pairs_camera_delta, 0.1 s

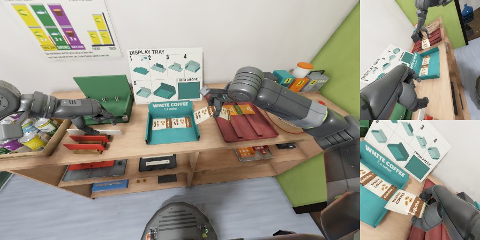R 149 -41 533, 0 66 75, -10 -75 66, 42, tips 15 18 124, 21 75 126, 4 74 125, -13 70 122, -28 71 109. L -262 25 417, 12 59 80, -81 52 -27, 29, tips 15 -16 124, 15 -77 125, 7 -44 74, -10 -41 66, -22 -39 60. Base. Head -5 44. Camera 495, 1 -67 -74

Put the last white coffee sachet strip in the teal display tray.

R: position x=-34 y=+4 z=-5 rotation rx=+0.0 ry=+0.0 rz=+0.7 grip=-1 thumb thumb_x=+0 thumb_y=+1 thumb_z=+0 index index_x=+0 index_y=+0 index_z=+0 middle middle_x=+0 middle_y=+0 middle_z=+0 ring ring_x=+0 ring_y=+0 ring_z=+0 little little_x=+0 little_y=+0 little_z=+0 | L: position x=+0 y=+0 z=+0 rotation rx=+0.1 ry=+0.0 rz=+0.0 grip=+1 thumb thumb_x=+0 thumb_y=+0 thumb_z=+0 index index_x=+0 index_y=+0 index_z=+0 middle middle_x=+0 middle_y=+0 middle_z=+0 ring ring_x=+0 ring_y=-1 ring_z=+0 little little_x=+0 little_y=+0 little_z=+0 | base forward=+0 left=+0 turn_left=+0.0
